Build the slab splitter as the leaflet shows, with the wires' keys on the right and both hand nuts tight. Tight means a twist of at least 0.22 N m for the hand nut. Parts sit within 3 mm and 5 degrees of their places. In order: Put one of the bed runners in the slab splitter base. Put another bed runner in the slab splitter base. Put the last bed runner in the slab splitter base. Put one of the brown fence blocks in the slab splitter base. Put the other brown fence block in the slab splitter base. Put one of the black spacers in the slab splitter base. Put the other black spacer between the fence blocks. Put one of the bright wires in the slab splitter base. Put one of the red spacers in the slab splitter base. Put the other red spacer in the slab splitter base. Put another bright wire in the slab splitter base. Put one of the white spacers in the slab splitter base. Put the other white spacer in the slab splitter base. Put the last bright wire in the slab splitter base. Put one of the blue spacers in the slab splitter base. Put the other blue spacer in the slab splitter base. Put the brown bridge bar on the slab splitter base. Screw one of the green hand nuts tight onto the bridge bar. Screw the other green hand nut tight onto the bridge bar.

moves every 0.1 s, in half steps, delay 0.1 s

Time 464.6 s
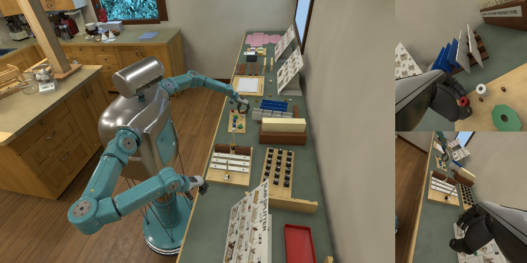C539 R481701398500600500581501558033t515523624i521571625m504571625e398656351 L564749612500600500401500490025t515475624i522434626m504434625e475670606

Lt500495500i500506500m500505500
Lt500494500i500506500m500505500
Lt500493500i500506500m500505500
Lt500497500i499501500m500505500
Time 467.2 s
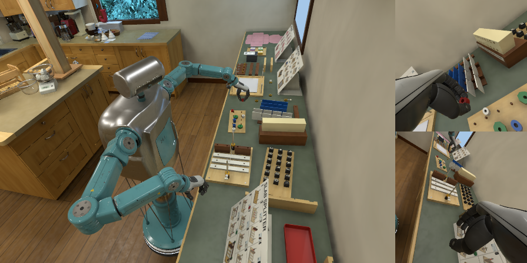C539 R481701398500600500581501558033t515523624i521571625m504571625e398656351 L559711597501600500400501502010t515468624i521444625m504440626e465655613

L473456418500512500500
L471464417498512499500
L469470416497512501500
L468476414499514502500
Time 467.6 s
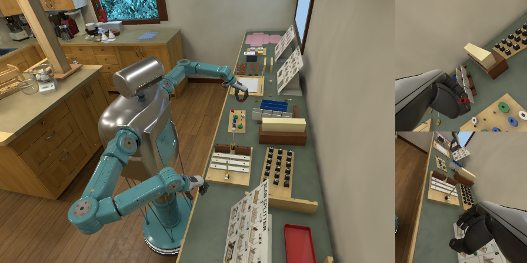C539 R481701398500600500581501558033t515523624i521571625m504571625e398656351 L554702579501600500401501511010t515468624i521444625m504441626e464652614

L468482409499514502500
L470486410500512500500
L471490408498512499500
L471490408498512499500
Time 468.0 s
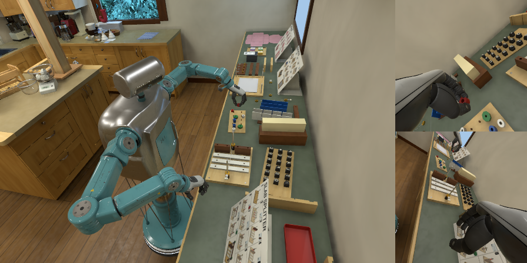C539 R481701398500600500581501558033t515523624i521571625m504571625e398656351 L547698560501600500402501520010t515468624i521444625m504441626e466654613

L471492408499512502500e539516482
L469492407499514502500e544518476
L469492407498514499500
L468496409498512499500m501509496
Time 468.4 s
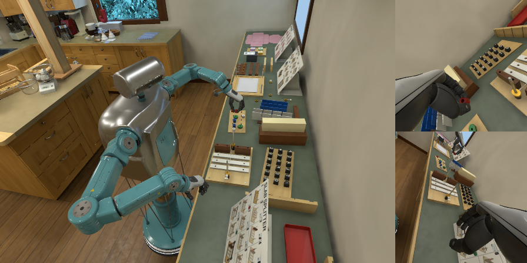C539 R481701398500600500581501558033t515523624i521571625m504571625e398656351 L541696541501600499404501529010t515468624i521444625m504441626e474658609

L471498408499512502500
L474500407499512502500
L474504407500512500500
L472506406500512500500e558524438
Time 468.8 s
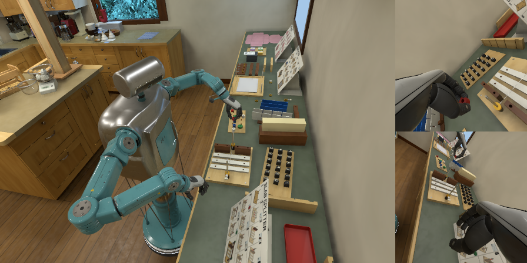C539 R481701398499600500581501558033t515523624i521571625m504571625e398656351 L534696521501600498407501537010t515468624i521445625m504441626e486664600

L473508405498514499500e557520431
L475508404498514499500e553520425
L475506404500512500500
L475508404500512500500
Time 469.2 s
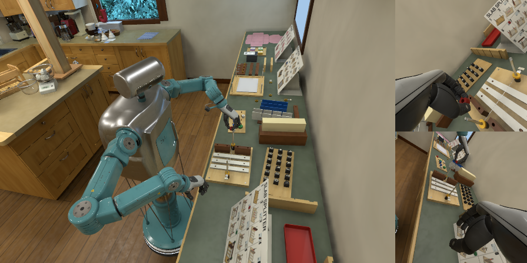C539 R481701398500600500581501558033t515523624i521571625m504571625e398656351 L529698501501600498411501546010t515468624i521445625m504441626e498669586

L477510404498512499500
L478514407498512499500
L478516407498512499500
L479520405500510500500
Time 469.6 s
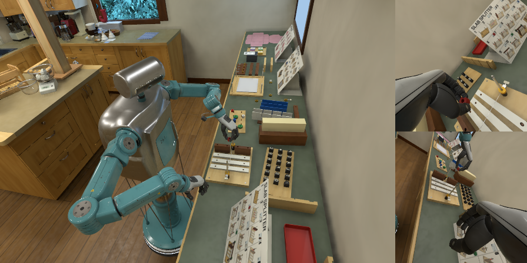C539 R481701398500600499581501558033t515523624i521571625m504571625e398656351 L524700480501600498416502554010t515468624i521445625m504441626e506673567

L481524406
L481532410e506512417
L482534422
L490522454
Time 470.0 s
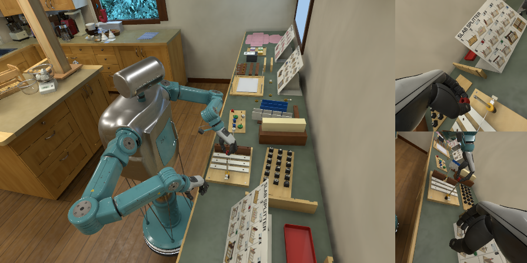C539 R481701398500600499581501558033t515523624i521571625m504571625e398656351 L520706461500600498417501556010t515468624i521445625m504441626e509676548

L497510483498500499500
hold
hold
hold
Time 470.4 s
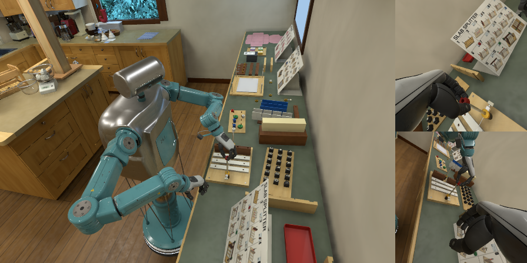C539 R481701399500600500581501558033t515523624i521571625m504571625e398656351 L519708457501600497417502556010t515468624i521445625m504441626e509678543

hold
Li499508497m500510495
hold
hold
hold
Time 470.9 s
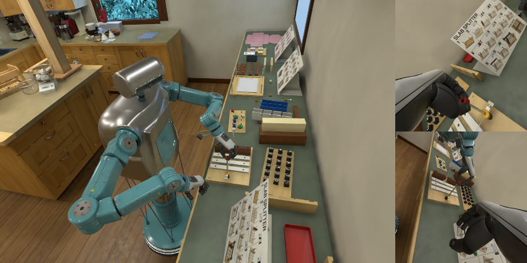C539 R481701398500600500581501558033t515523624i521571625m504571625e398656351 L519708457501600497417502556010t515468624i521445625m503441625e509678543

hold
L499500502499500497500
L497502501496500494500
L497502501496500494500
L497502503496500494500
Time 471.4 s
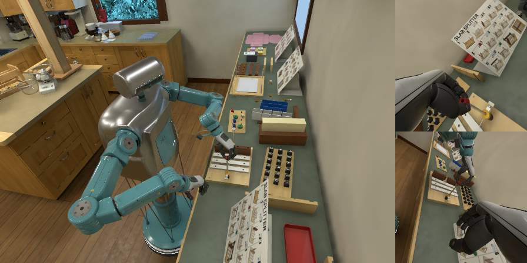C539 R481701398500600500581501558033t515523624i521571625m504571625e398656351 L519708457503600496417504556010t515468624i521445625m503441625e508678543

hold
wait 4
Lt500485495
hold
hold
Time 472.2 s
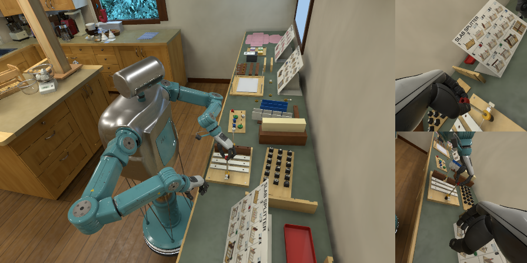C539 R481701398500600500581501558033t515523624i521571625m504571625e398656351 L518708457505600494418508556010t515468624i521445625m503441625e508679544

L500506500
L502510501
L502512501
L500512500
L498512499
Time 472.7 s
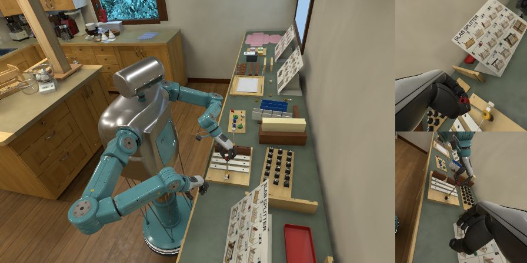C539 R481701398500600500581501558033t515523624i521571625m504571625e398656351 L519710457505600494418508556010t515468624i521445625m503441625e508680545

L501512498
hold
hold
hold
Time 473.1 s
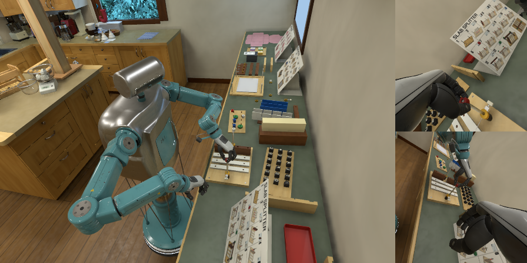C539 R481701398500600500581501558033t515523624i521571625m504571625e398656351 L519712457505600494418508556010t515468624i521445625m503441625e507681545

Lt499485495
hold
hold
hold
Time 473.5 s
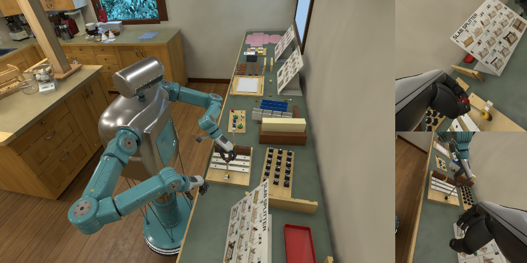C539 R481701398500600500581501558033t515523624i521571625m504571625e398656351 L519712457505600494418508556010t514468624i521445625m503441625e507681545

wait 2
L500520500
L500540500
L502550501
L502550501
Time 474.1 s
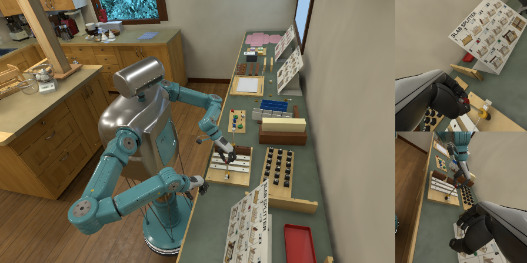C539 R481701398500600500581501558033t515523624i521571625m504571625e398656351 L519716457505600494418508556010t514468624i521445625m503441625e506683545

L499550502
L499544502e493514506
L500528500
hold
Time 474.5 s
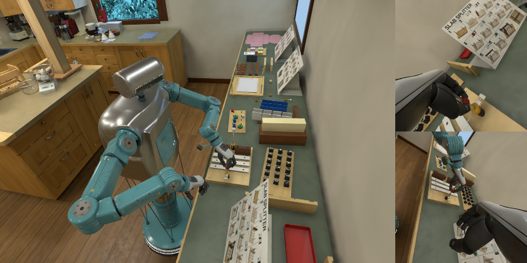C539 R481701398500600500581501558033t515523624i521571625m504571625e398656351 L519727457505600494418507556010t514468624i521445625m503441625e504688547

hold
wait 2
Lt500488497i499505498m501508497
Lt500496499i500502499m501503499
Lt500501500i500499500m500499500
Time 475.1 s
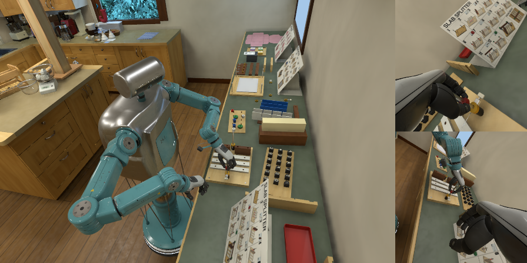C539 R481701398500600500581501558033t515523624i521571625m504571625e398656351 L519728457505600494418508556010t514468624i521445625m503441625e504688547

Lt500501500i500499500m500499500
Lt500502500i500498500m500498500
Lt500502500i500497500m500498500
Lt500505500i500492500m500494500
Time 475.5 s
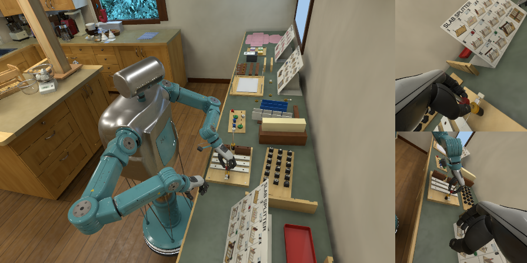C539 R481701398500600500581501558033t515523624i521571625m504571625e398656351 L519728457505600494418508556014t514471624i521443625m503439626e504688547

Lt501507500i500487500m500491500
Lt501504500i500490500m501493500
hold
Lt501500500
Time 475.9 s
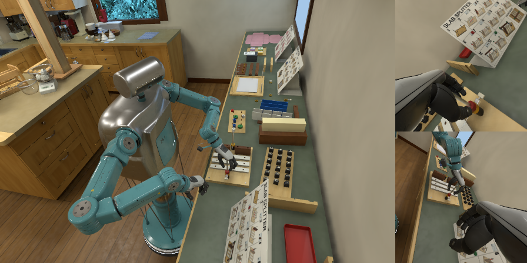C539 R481701398500600500581501558033t515523624i521571625m504571625e398656351 L519728457505600494418508556030t514477624i521432625m503431626e504688547

hold
L500496500
L500474500
L500450500
L500438500
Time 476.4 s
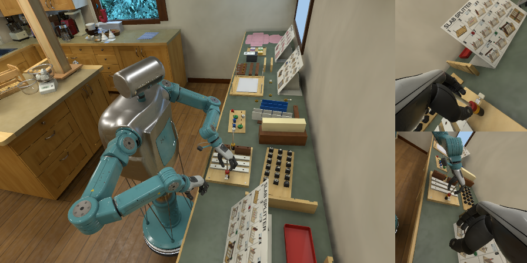C539 R481701398500600500581501558033t515523624i521571625m504571625e398656351 L519726457505600494418508556031t515477624i521431625m504430626e505687547

L498436499
L498436499
L500440500
L500462500
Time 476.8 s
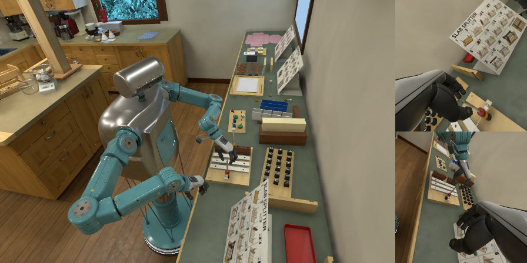C539 R481701398500600500581501558033t515523624i521571625m504571625e398656351 L519712457506600494418508556031t515477624i521431625m504430626e507681545

hold
hold
hold
L504484535e502484534
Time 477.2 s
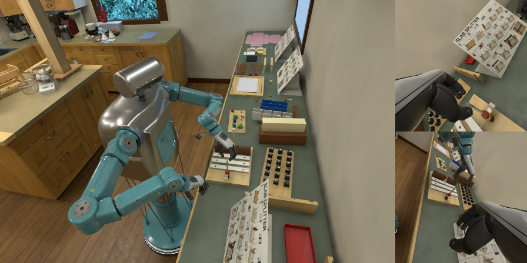C539 R481701398500600500581501558033t515523624i521571625m504571625e398656351 L519707457505600494418508556031t515477624i521431625m504430626e508679544

L510470570500498500500e503478567
L513472589500492500500e498482578
L510484590502486501500e491490575
L509486592502484501500e483488578
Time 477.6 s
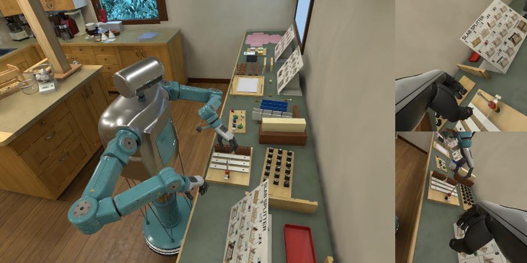C539 R481701399500600500581501558033t515523624i521571625m504571625e398656351 L520703469506600494416508554031t515477624i521431625m504430626e508676555

L510488594501482503500e479488582
L511494597501482503500e471488584
L512498595501482503500e467486584
L511498593502484501500
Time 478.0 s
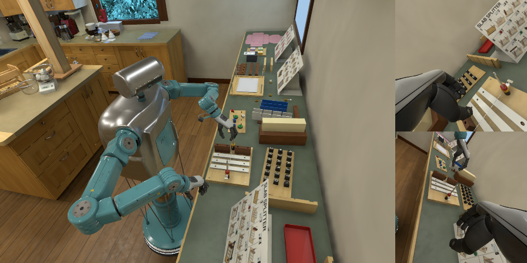C539 R481701398500600500581500558033t515523624i521571625m504571625e398656351 L522701489505600495410507543031t515477624i521431625m504430626e504674573

L512500591502484501500
L514500592501482503500
L515504594501482503500
L515504594502484501500
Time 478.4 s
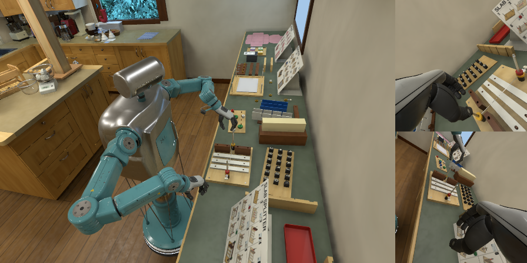C539 R481701398500600500581500558033t515523624i521571625m504571625e398656351 L525700509505600496405506531031t515477624i521431625m504430626e494670590

L516504592502484501500
L514506592501482503500
L513508593501482503500
L514508592502484501500
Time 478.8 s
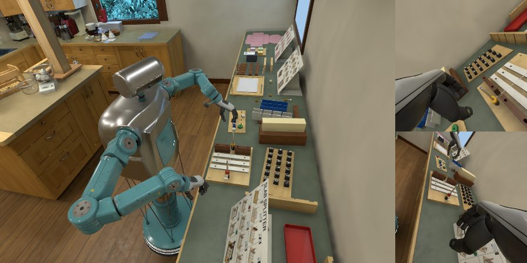C539 R481701398500600500581500558033t515523624i521571625m504571625e398656351 L528701529504600497402504519031t515477624i521431625m504430626e480663605

L514512592502484501500
L516514592500482500500
L517516595499482502500
L515516594501482503500
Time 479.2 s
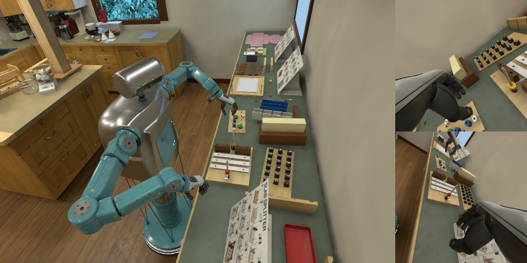C539 R481701398500600500581500558033t515523624i521571625m504571625e398656351 L531704548504600498400504507031t515477624i521431625m504430626e465654613

L514516592502484501500
L517518591502484501500
L518520591502482501500
L517522589500482500500
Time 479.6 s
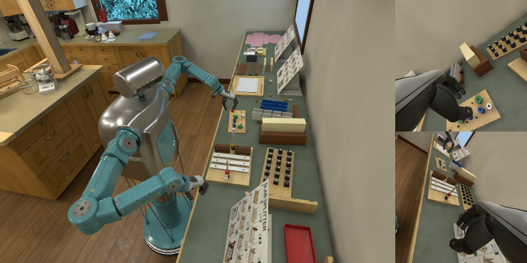C539 R481701398500600500581500558033t515523624i521571625m504571625e398656351 L534707568502600499400502495031t515477624i521431625m504430626e455646616

L516526586500484500500e484494502
L518528587502484501500
L521528586502482501500
L520532588501482503500
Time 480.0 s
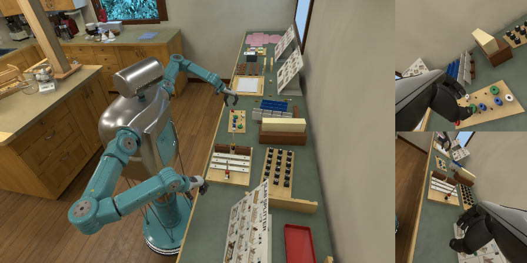C539 R481701398500600500581500558033t515523624i521571625m504571625e398656351 L538713587502600500402502483031t515477624i521431625m504430626e452644617

L518536587500482500500
L517544584500484500500
L517552580502484501500
L516562573502488501500
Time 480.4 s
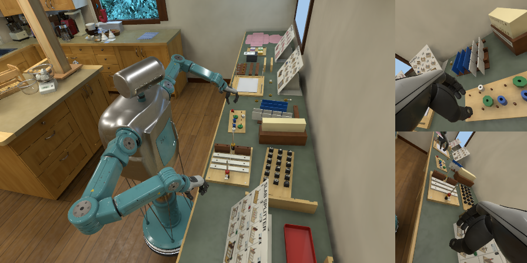C539 R481701398500600500581500558033t515523624i521571625m504571625e398656351 L542721606501600500405501470031t515477624i521431625m504430626e453645617

L515568564
L512576547
L510578531
L506552516
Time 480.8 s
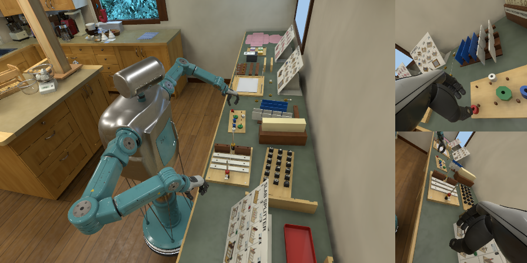C539 R481701398500600500581501558033t515523624i521571625m504571625e398656351 L545735619500600500406500465031t515477624i521431625m504430626e459652616

L504518506
hold
hold
L500500500500498500500
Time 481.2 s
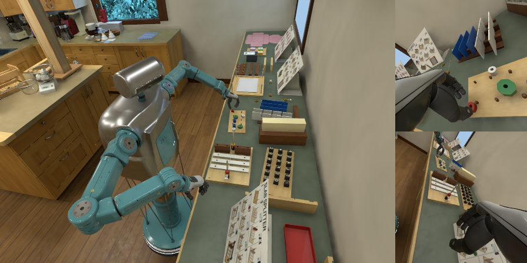C539 R481701398500600500581501558033t515523624i521571625m504571625e398656351 L546742621500600501406501465031t515477624i521431625m504430626e461655615

hold
hold
hold
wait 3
L498510499
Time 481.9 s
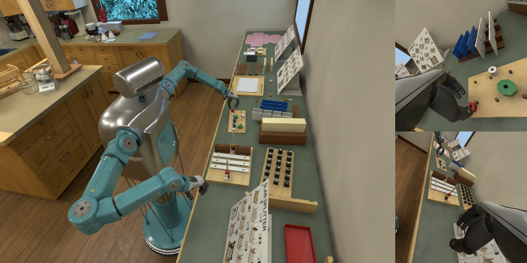C539 R481701398500600500581501558033t515523624i521571625m504571625e398656351 L546742621500600501407501464031t515477624i521431625m504430626e461655615

L497520497
L497526497
L497524497
L496526498
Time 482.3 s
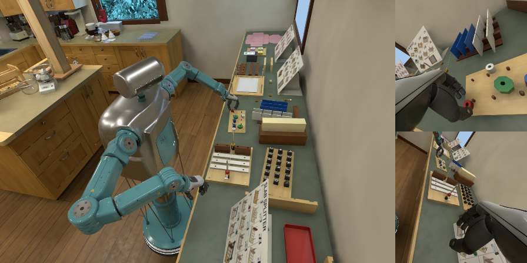C539 R481701398500600500581501558033t515523624i521571625m504571625e398656351 L546746621500600501407501464031t515477624i521431625m504430626e462657614

L496524498
L496516498
hold
hold
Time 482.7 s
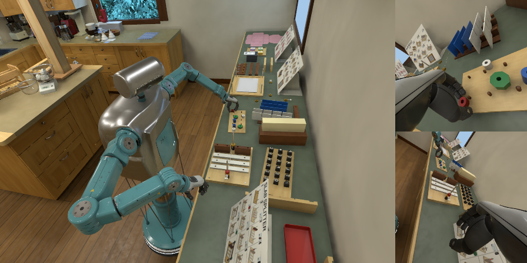C539 R481701398500600500581501558033t515523624i521571625m504571625e398656351 L545749620501600501407501464030t515476624i521431625m504430626e463659614

Lt500497500i500502500m500503500
Lt500495500i500504500m500505500
Lm500505500
Lt500495500i500504500m500506500
Lt500494500i500504500m500506500
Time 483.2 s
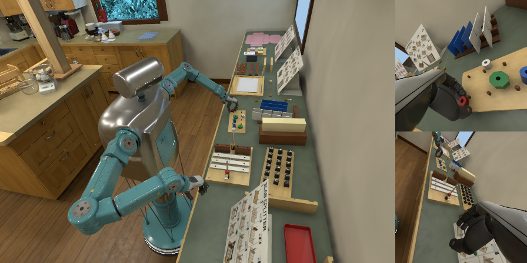C539 R481701398500600500581501558033t515523624i521571625m504571625e398656351 L545749620500600500407500464024t515474625i521434625m504435626e463658614

Li500504500m500506500
Lt500494499i500504500m500506499
Lt500495499i500504500m500503499
Lt500498499i500504500m500500499
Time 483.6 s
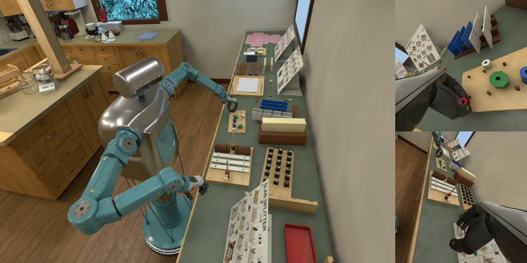C539 R481701398500600500581501558033t515523624i521571625m504571625e398656351 L545749620500600500407500464017t515472625i521439625m504441626e463658614

Li500505500
L502504501t500494499i500501500m500502500
Lt501487497i499504498m500505499
L502500501t502481495i499508497m500507498
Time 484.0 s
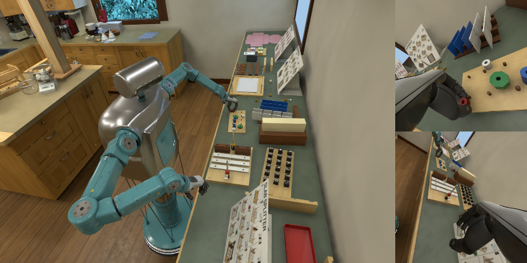C539 R481701398500600500581501558033t515523624i521571625m504571625e398656351 L545749620500600500407500464016t515472625i521441626m504441626e463658614

L501478503t502481494i499510496
L501448503500502500500m501507497
L498422495t500483495i500511496m501508497
L497410488500504500500
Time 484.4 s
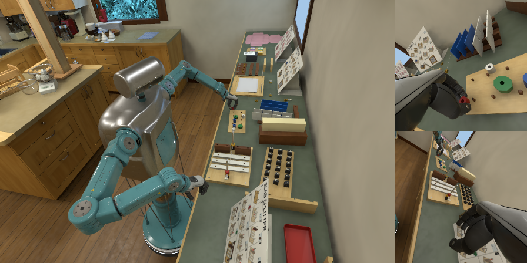C539 R481701398500600500581501558033t515523624i521571625m504571625e398656351 L545742621500600501406501465012t516468624i521441625m504441626e462656615

L494410480499510502500t500485496i499510497
L492414470499516502500t500483495i499510496m501508496
L487422455499518502500
L487428441500518500500i499507497m501509496e470476504
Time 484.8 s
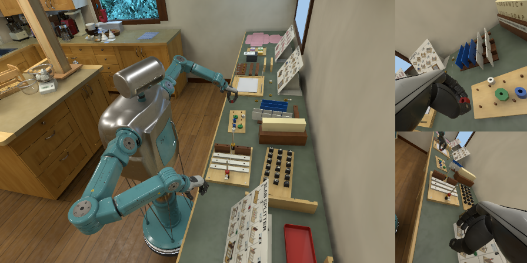C539 R481701398500600500581501558033t515523624i521571625m504571625e398656351 L543723615500600501404500473010t516468624i521443625m504441626e455646616

L487436431500516500500e474486504
L488444424499516502500
L488452420497518501500
L487460416497518501500
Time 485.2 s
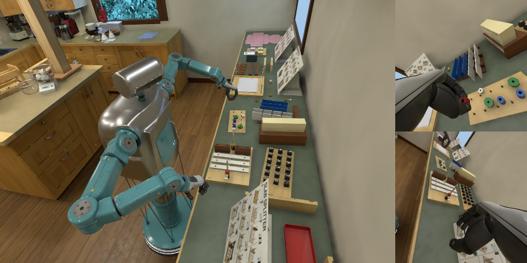C539 R481701398500600500581501558033t515523624i521571625m504571625e398656351 L540710600500600501401500485011t516468624i521443624m504441626e450642617

L486466413499516502500
L488470409500516500500
L490476410500518500500t499484495
L490484410499518502500
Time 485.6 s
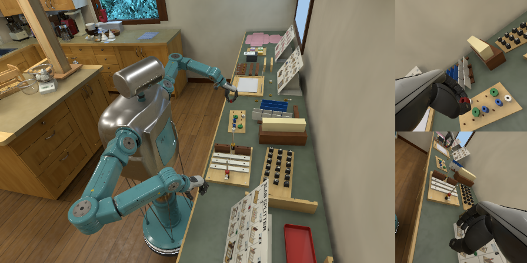C539 R481701398500600500581501558033t515523624i521571625m504571625e398656351 L538703581500600501400500497011t516468624i521443624m504441626e450642617

L492488411499518502500
L494490410500518500500
L494492405498516499500
L494496405497516501500
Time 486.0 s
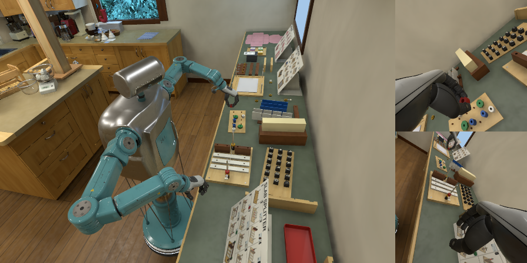C539 R481701398500600500581501558033t515523624i521571625m504571625e398656351 L536700562500600501401500511011t516468624i521443624m504441626e458648616

L495502404499518502500
L495506404500518500500
L497508404500518500500
L496510406500516500500t498484495m501510495e566544455
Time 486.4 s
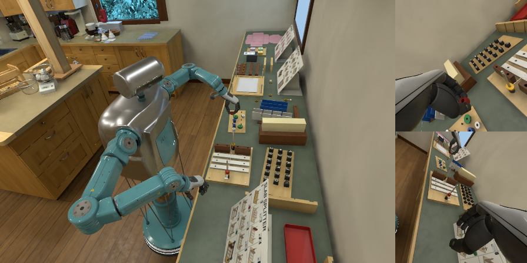C539 R481701398500600500581501558033t515523624i521571625m504571625e398656351 L535701542500600500403499523010t516468624i521443624m504441626e471658611

L495514408500514500500e564540450
L494516410500512500500e562540444
L492526411499508502500
L489532416
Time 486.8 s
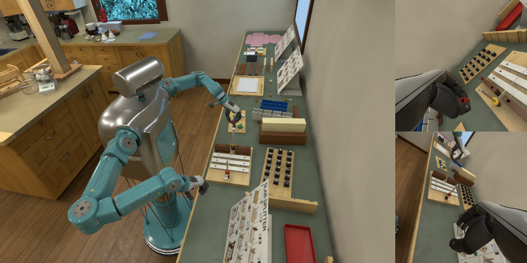C539 R481701398500600500581501558033t515523624i521571625m504571625e398656351 L534704522499600501405499532011t515468624i521443624m504441626e485667600

L491522446498502499500
L496508480
hold
Li500506498
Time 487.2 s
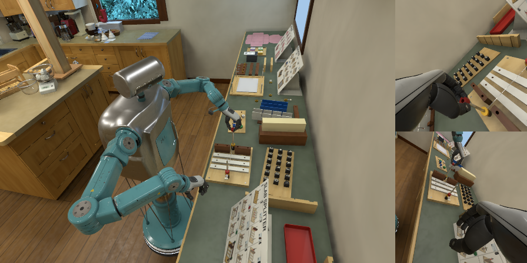C539 R481701398500600500581501558033t515523624i521571625m504571625e398656351 L532708513499600500406499534011t515468624i521443624m504441626e492673591

L500500500
hold
hold
L500500500
hold
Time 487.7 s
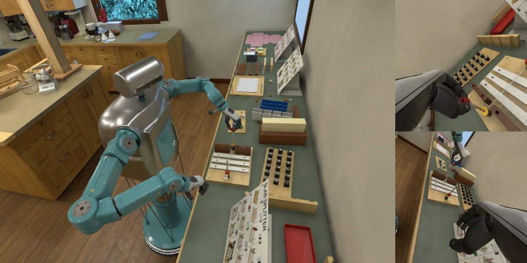C539 R481701398500600500581501558033t515523624i521571625m504571625e398656351 L532708513499600500406499534010t515468624i521444624m505441626e492673591

hold
L500502500502500496500
L500504500501500492500
L498504499499500488500
L498504499499500488500
